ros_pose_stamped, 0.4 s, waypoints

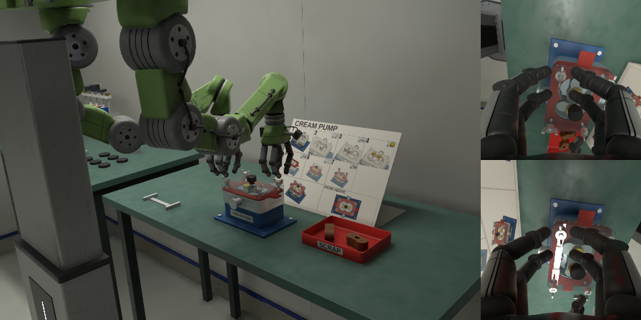R 537 -70 1019, 0 0 -100, -99 -16 0, 24, tips 18 -20 146, 18 19 146, -18 19 146, -18 -20 146. L 453 72 1018, 0 0 -100, 99 15 0, 24, tips 19 20 147, 18 -20 146, -18 -20 146, -18 20 146. Base. Camera -444 -1004 1465, 64 71 -29, 73 -68 -7
right_pose: {position: {x: 0.5371, y: -0.0704, z: 1.0191}, orientation: {x: 0.760, y: -0.650, z: 0.000, w: 0.001}}
right_gripper: {position: 0.0235}
right_thumb: {thumb_x: 0.0184, thumb_y: -0.0202, thumb_z: 0.1464}
right_index: {index_x: 0.0184, index_y: 0.0193, index_z: 0.1463}
right_middle: {middle_x: -0.0184, middle_y: 0.0192, middle_z: 0.1464}
right_ring: {ring_x: -0.0184, ring_y: -0.0197, ring_z: 0.1464}
left_pose: {position: {x: 0.4529, y: 0.0720, z: 1.0180}, orientation: {x: 0.651, y: 0.759, z: 0.000, w: 0.000}}
left_gripper: {position: 0.0237}
left_thumb: {thumb_x: 0.0186, thumb_y: 0.0198, thumb_z: 0.1466}
left_index: {index_x: 0.0184, index_y: -0.0200, index_z: 0.1464}
left_middle: {middle_x: -0.0184, middle_y: -0.0199, middle_z: 0.1463}
left_ring: {ring_x: -0.0184, ring_y: 0.0198, ring_z: 0.1462}
base: {forward: 0.0000, left: 0.0000, turn_left: 0.000}

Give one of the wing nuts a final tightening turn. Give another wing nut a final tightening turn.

right_pose: {position: {x: 0.5370, y: -0.0718, z: 1.0004}, orientation: {x: 0.765, y: -0.644, z: -0.001, w: -0.002}}
right_gripper: {position: 0.0224}
right_thumb: {thumb_x: 0.0184, thumb_y: -0.0182, thumb_z: 0.1464}
right_index: {index_x: 0.0184, index_y: 0.0176, index_z: 0.1464}
right_middle: {middle_x: -0.0184, middle_y: 0.0175, middle_z: 0.1465}
right_ring: {ring_x: -0.0184, ring_y: -0.0181, ring_z: 0.1465}
left_pose: {position: {x: 0.4523, y: 0.0721, z: 1.0009}, orientation: {x: 0.702, y: 0.713, z: -0.001, w: -0.001}}
left_gripper: {position: 0.0217}
left_thumb: {thumb_x: 0.0186, thumb_y: 0.0171, thumb_z: 0.1466}
left_index: {index_x: 0.0184, index_y: -0.0175, index_z: 0.1467}
left_middle: {middle_x: -0.0184, middle_y: -0.0182, middle_z: 0.1464}
left_ring: {ring_x: -0.0184, ring_y: 0.0181, ring_z: 0.1463}
base: {forward: -0.0002, left: 0.0000, turn_left: 0.000}
